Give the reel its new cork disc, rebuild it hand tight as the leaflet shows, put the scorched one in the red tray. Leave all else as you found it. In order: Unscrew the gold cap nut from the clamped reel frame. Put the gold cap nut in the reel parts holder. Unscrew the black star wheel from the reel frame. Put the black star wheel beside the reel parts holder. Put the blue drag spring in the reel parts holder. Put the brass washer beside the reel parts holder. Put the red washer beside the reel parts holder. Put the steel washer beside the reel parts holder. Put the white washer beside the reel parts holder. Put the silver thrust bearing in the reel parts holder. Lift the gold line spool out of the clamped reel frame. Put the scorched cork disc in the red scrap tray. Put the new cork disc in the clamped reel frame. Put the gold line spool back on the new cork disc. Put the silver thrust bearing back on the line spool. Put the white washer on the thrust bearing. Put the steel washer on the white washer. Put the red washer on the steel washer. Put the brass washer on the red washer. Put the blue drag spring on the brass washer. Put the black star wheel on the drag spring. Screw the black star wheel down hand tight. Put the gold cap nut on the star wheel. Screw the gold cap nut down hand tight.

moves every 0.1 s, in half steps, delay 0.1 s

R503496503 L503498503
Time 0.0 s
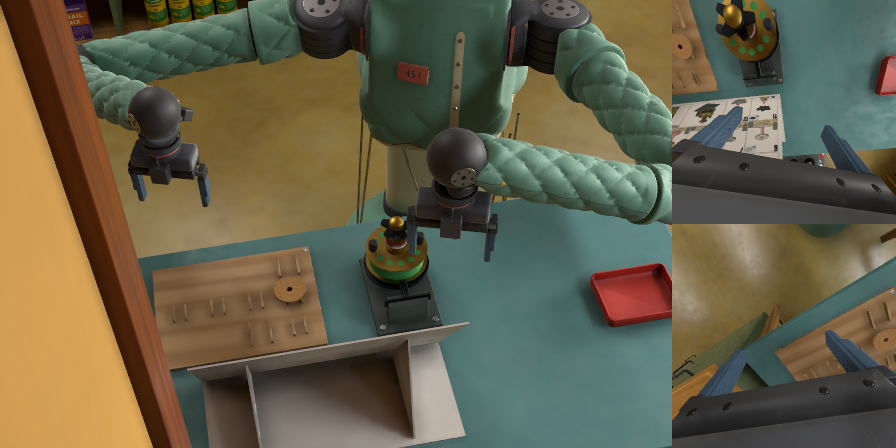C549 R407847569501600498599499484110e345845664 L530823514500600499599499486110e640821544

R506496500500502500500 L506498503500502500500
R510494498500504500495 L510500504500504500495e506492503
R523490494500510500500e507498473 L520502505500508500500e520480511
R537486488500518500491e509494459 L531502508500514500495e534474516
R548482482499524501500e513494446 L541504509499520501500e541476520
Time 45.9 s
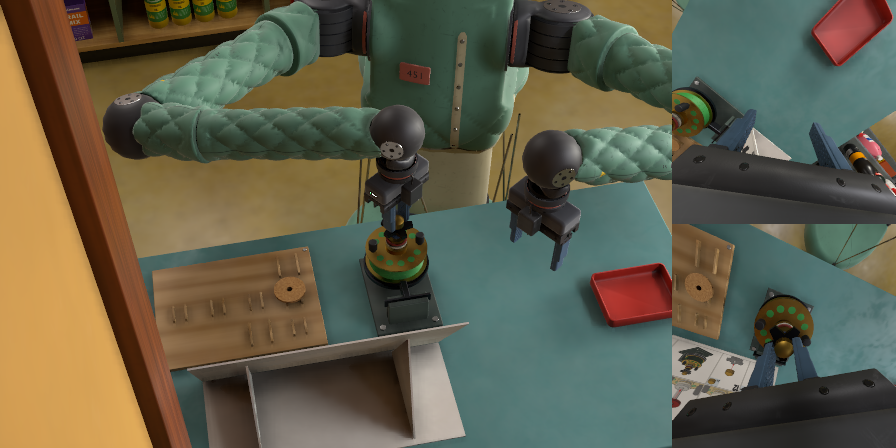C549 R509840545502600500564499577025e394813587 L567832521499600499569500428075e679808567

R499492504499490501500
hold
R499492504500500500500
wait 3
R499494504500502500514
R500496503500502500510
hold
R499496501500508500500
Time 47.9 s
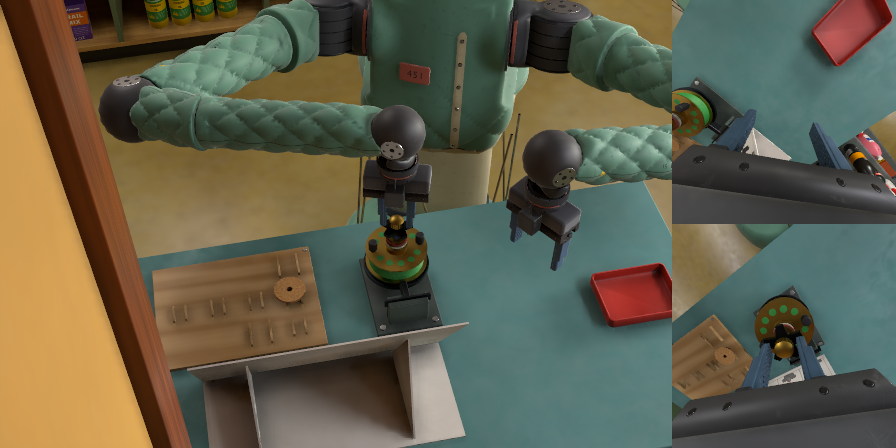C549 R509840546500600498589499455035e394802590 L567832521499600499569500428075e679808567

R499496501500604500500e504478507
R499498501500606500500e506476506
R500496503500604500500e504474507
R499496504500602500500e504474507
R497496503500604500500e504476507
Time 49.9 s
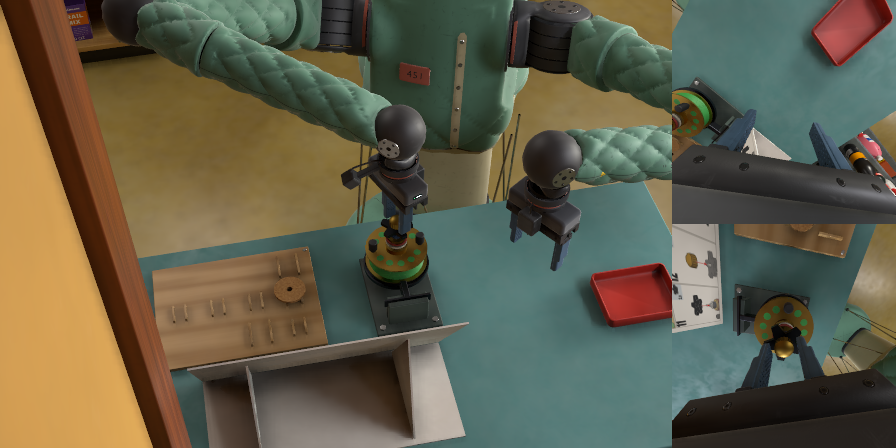C549 R510840545501600502462499593035e403761608 L567831521499600499569500428075e679808567

R497498503500560500500
R499498501500540500500
R499496501499524499500
R499498501500512500500
R499496504500504500500
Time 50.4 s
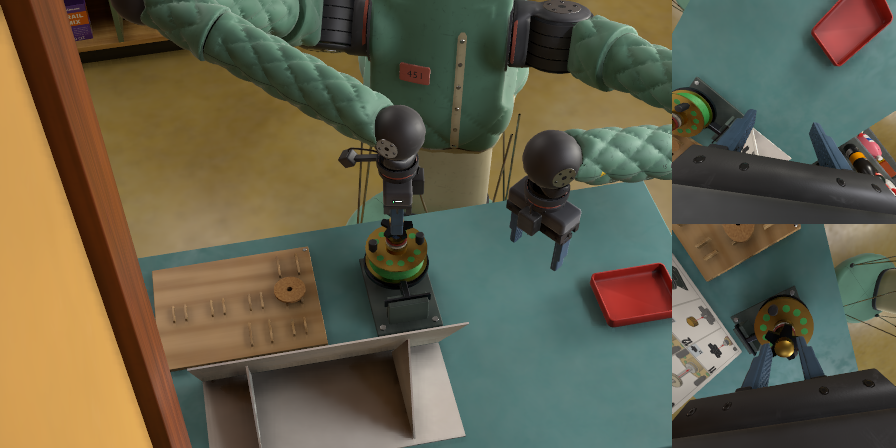C549 R509840544502600501505499600035e405756611 L567832521499600499569500428075e679809567

R500496503
R499496501500498500465
R497498503
hold
hold
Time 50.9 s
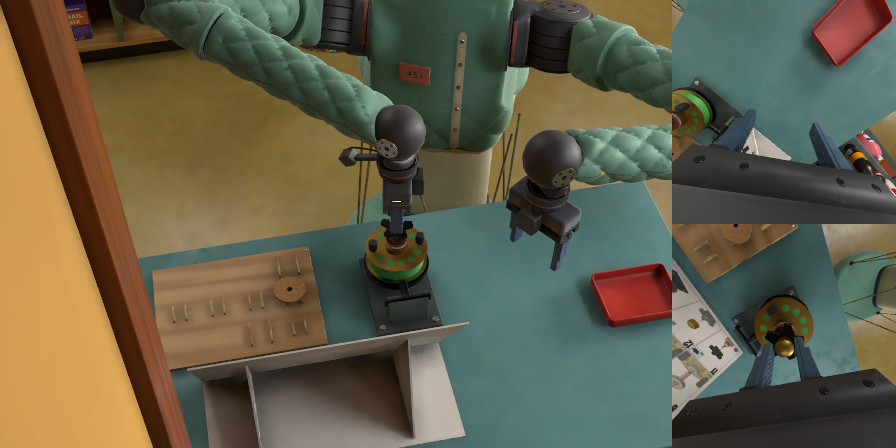C549 R510840545502600501506499600024e405756611 L567832521499600499569500428075e679809567

hold
hold
R499498501500494500500
R499498501500484500500
R497498503499468499500
R497500503499454499500
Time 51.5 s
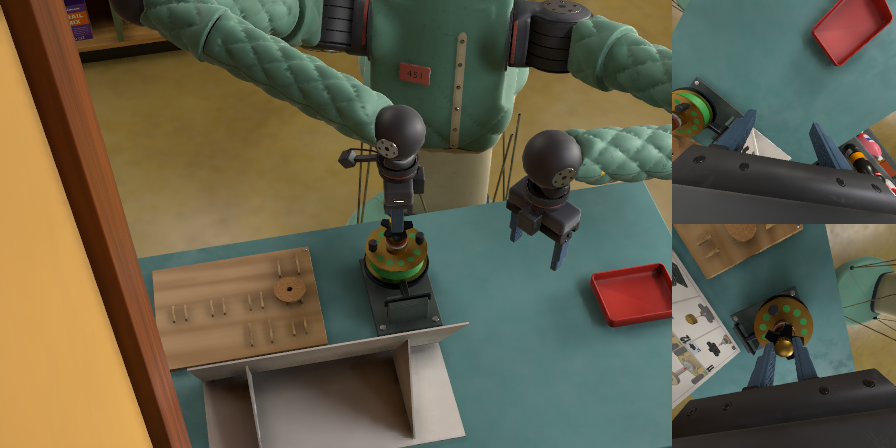C549 R510840545502600501493499600024e404758610 L567832521499600499569500428075e678809567

R497500503500436500500
R499498504500420500500e491540472
R500498503500410500500e488542472
R499498504500404500500e487548471
R497498503499402499500e485550472
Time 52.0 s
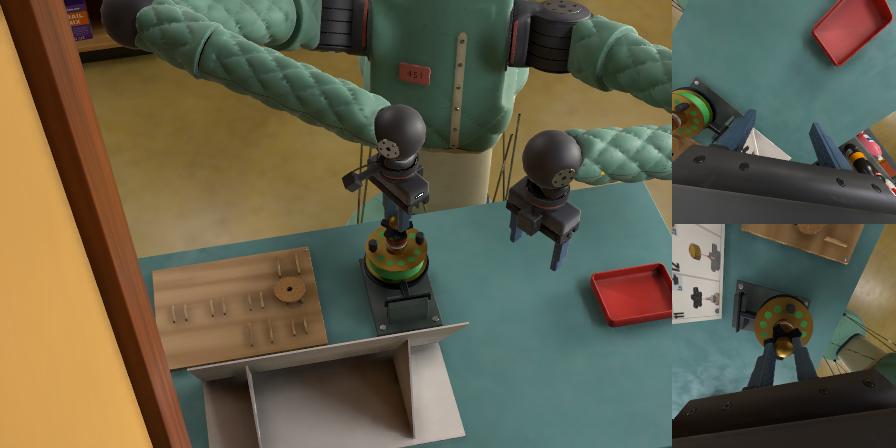C549 R510840545501600502427499568024e400767605 L567832521499600499569500428075e679808567

R497498503500398500500e488552472
R497498503500402500500e491550472
R497498503500402500500e491548475
R497498503500402500500e494546475
R497498503500400500500e494548475
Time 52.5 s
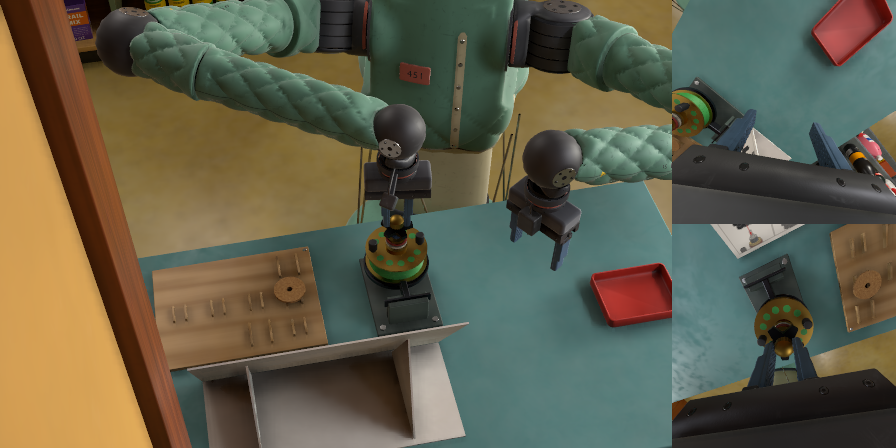C549 R511839546498600502405499470024e396779600 L567832521499600499569500428075e679808567

R497498503500402500500e495546476
R497498503500402500500e497544477
R497498503500400500500e497544477
R499498504500402500500e498542479
R497498503500402500500e501542479
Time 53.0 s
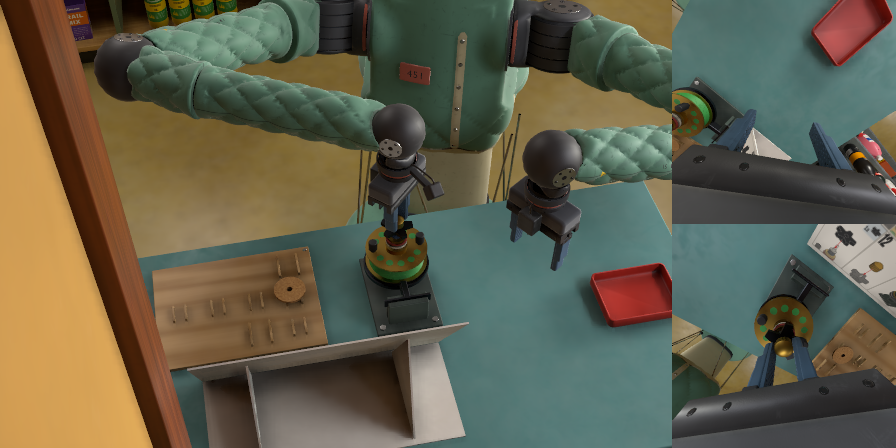C549 R510839546498600500459499409024e394789596 L567832521499600499569500428075e679808567

R497498503500402500500e501542479
R497498503500402500500e502540480
R497500503501400501500e502540480
R499500501501402501500e505540480
R500498503500402500500e504538482
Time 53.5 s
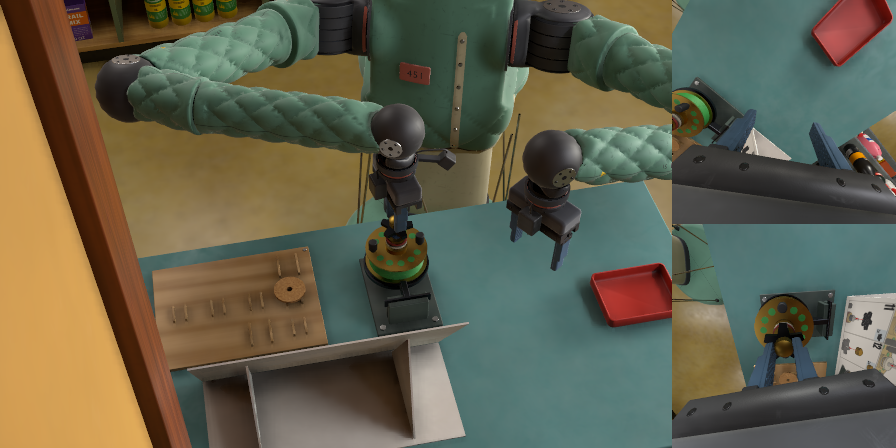C549 R509839546499600498558499418024e394798592 L567832521499600499569500428075e679808567

R499498504500400500500e504538482
R500498503500402500500e505536483
R500498503500402500500e505536483
R500498503500402500500e505538483
R497498503500404500500e507536484
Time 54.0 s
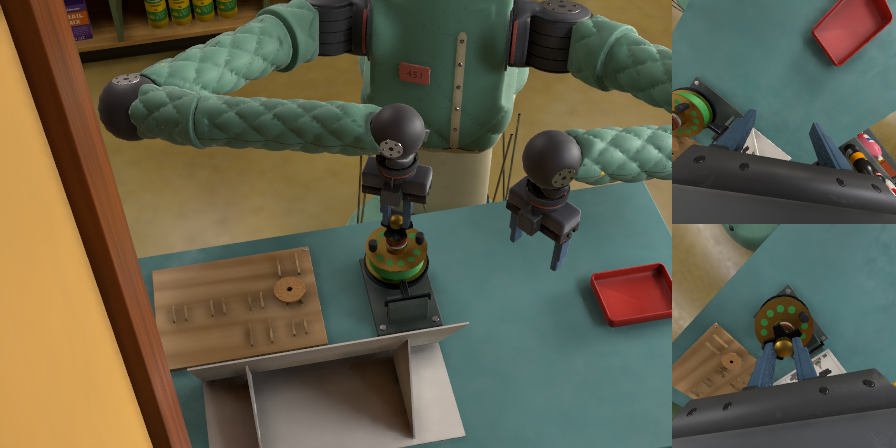C549 R509839546501600498600499498024e394806589 L567832521499600499569500428075e679808567

R497496503500404500500e505534486
R497496503500404500500e507532487
R497496503499414501500e507530487
R499498501500430500500e505526489
R499494501500444500500
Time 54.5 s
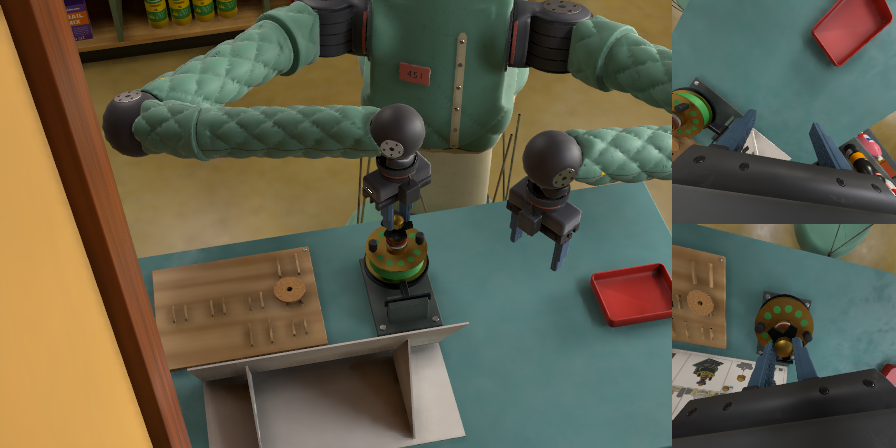C549 R509839545502600499572499570024e394812587 L567831521499600499569500428075e679808567

R499496504500462500500
R499496504500478500500
R499496501500490500500
hold
hold
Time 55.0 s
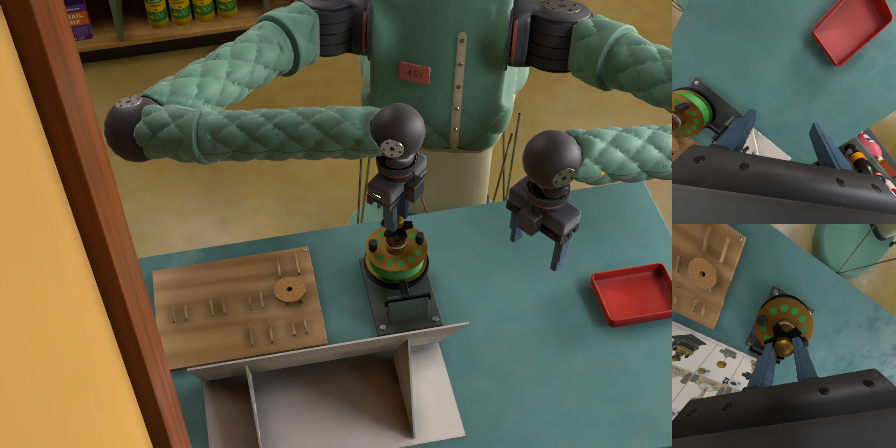C549 R509839545502600500560499580024e395814586 L567832521499600499569500428075e679808567

R499494504
hold
R500492503
R500490503
R499488501
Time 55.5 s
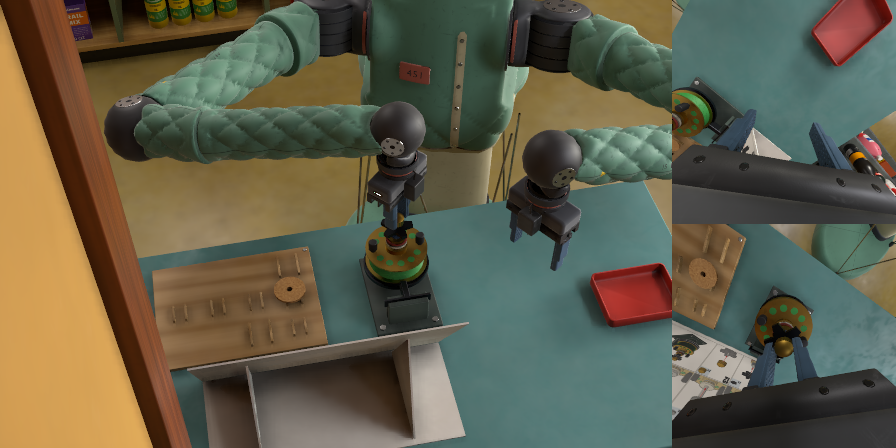C549 R509838545502600500561499580024e395813586 L567832521499600499569500428075e679808567

R497486503
hold
hold
hold
R500492503
R500484503500502500500
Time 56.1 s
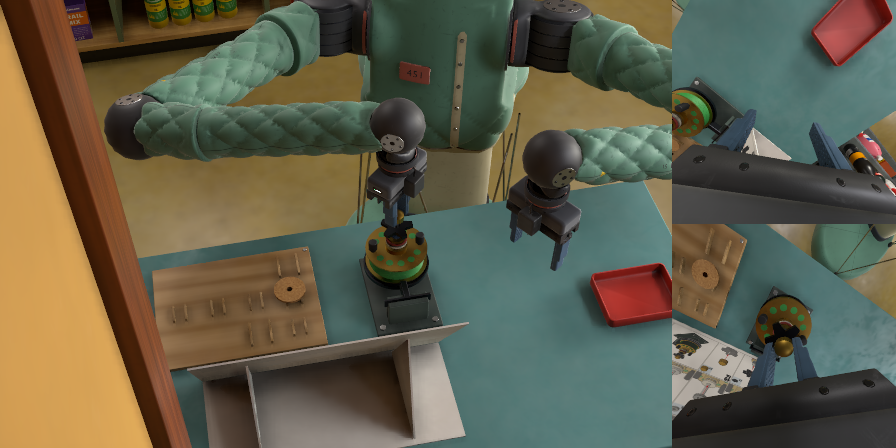C549 R509836545502600500561499580024e395812586 L567832521499600499569500428075e679808567

R494470503500506500500
R484464502500510500500
R463470501500520500500
R442484500500530500500e460476542
R428494500500536500500e447464558
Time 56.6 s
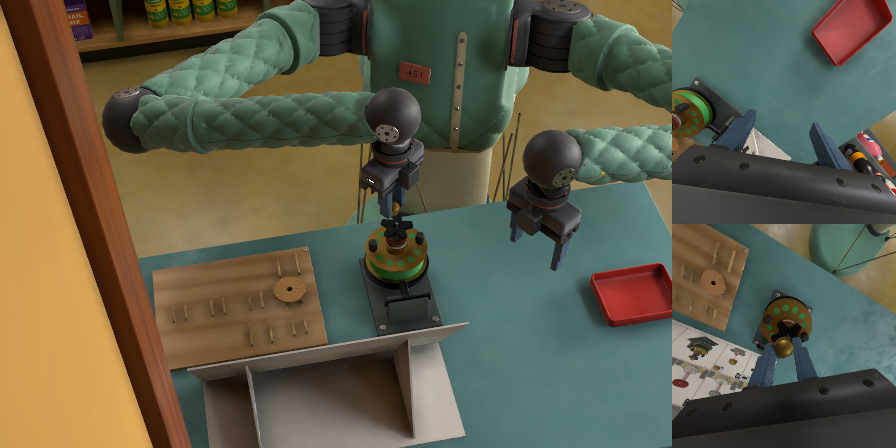C549 R502830545502600500572499569024e390807592 L567832521499600499569500428075e679808567

R424496502499536499500e449484553
R424496502499536499500e451504548
R426500502500536500500
R425500500500538503500
R426502502500538503500
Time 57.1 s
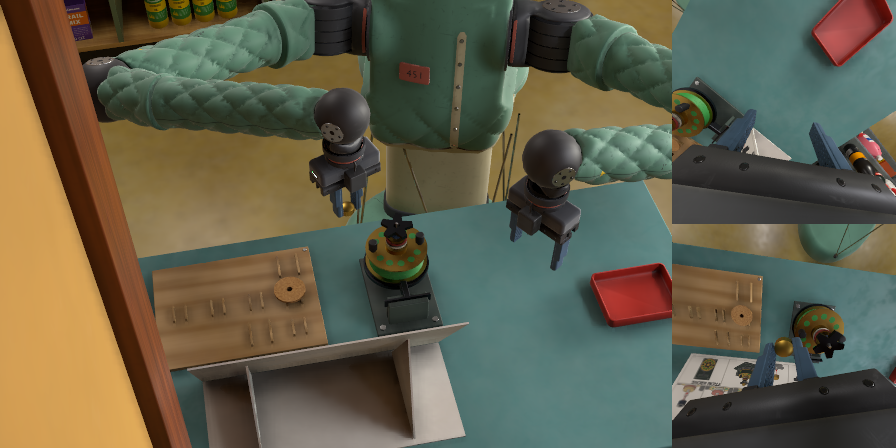C549 R483830545502600499590499543024e377806606 L567832521499600499569500428075e679809567

R429504501500538500500
R434508503500536500500e467512540
R438514504500538500500e468512539
R444516504500538500500e472516535
R449520504500536500500e477518530
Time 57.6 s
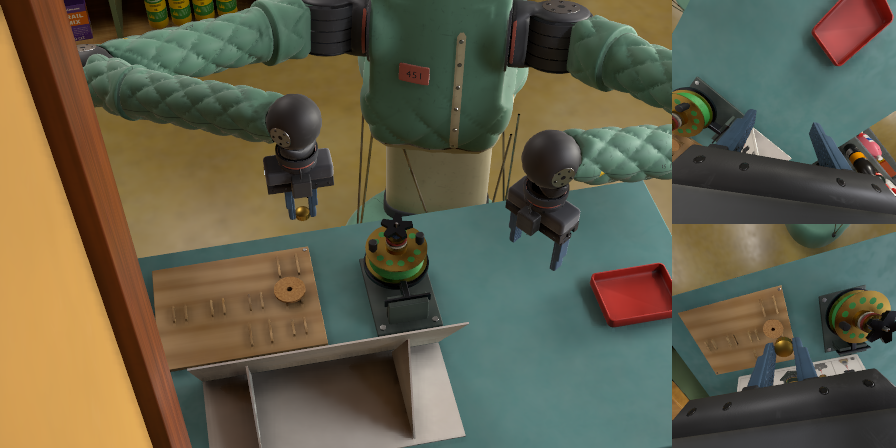C549 R465833545501600498600499508024e366808619 L566831521499600499569500428075e679808567

R455524504499536501500e479520524
R459526505499536501500e481518523
R461530506500538500500e482518524
R463532506500536500500
R465532505500536500500
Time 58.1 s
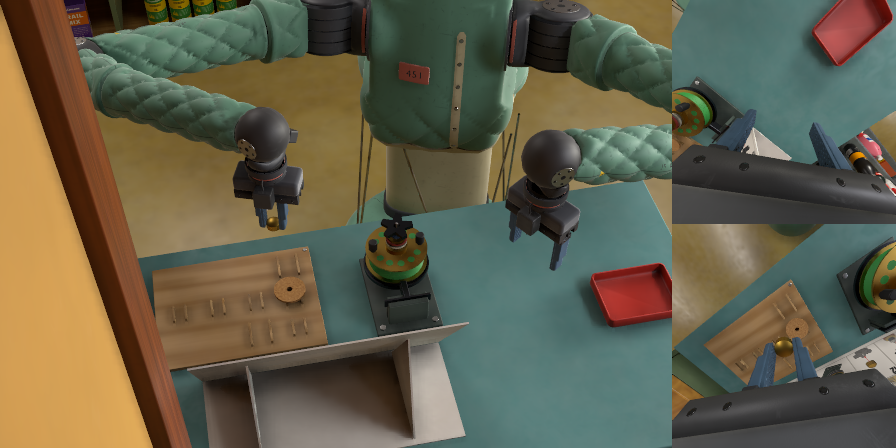C549 R453841547500600498596499473024e360813628 L566832521499600499569500428075e679809567

R466532506500536500500
R465534508500536500500
R468536508500536500500
R469542506500538500500
R472546506499538501500e489518517
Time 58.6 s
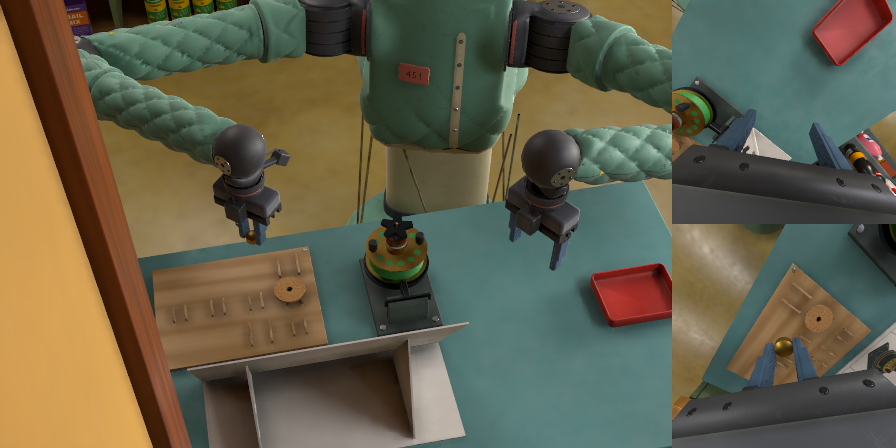C549 R443852548500600498581499441024e355819636 L566831521499600499569500428075e679809567

R476552508499536501500e490518516
R487558505500534500500e493522507
R496564502500530500500e497524497
R499556501500526500500
R500542503500518500500
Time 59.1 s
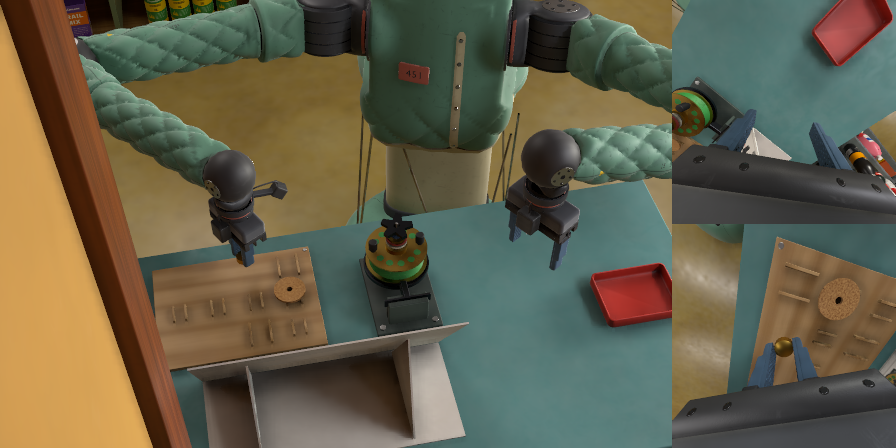C549 R439870549499600499556500417024e353824640 L566831521500600499569500428075e679808567

R501528501500512500500
R503514503500508500500
hold
hold
hold
